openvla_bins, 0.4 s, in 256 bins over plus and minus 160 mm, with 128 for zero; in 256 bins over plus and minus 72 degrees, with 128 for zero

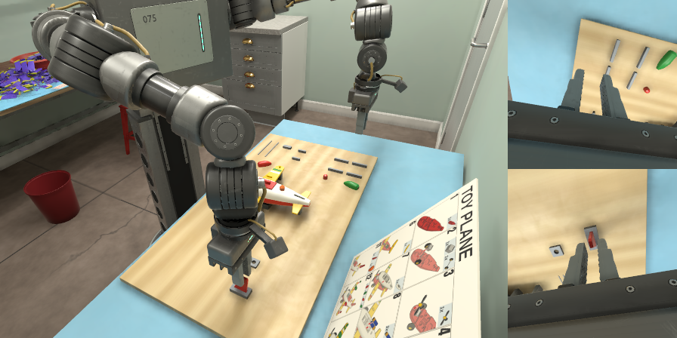R -23 195 591, 4 82 57, -49 51 -70, 16. L 316 -122 942, 5 82 56, -49 51 -71, 24. Camera 1364, -4 -82 -56

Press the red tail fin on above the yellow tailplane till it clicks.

129 138 135 128 128 128 59 128 128 128 128 128 128 55
